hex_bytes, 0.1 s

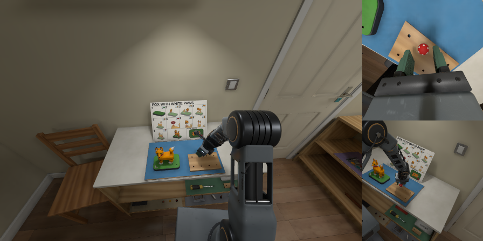R 128 673 463, -26 94 21, 63 0 78, 44. Base. Camera 761, 0 66 75, 100 0 0

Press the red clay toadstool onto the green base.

7E280585D80380B810874800800800
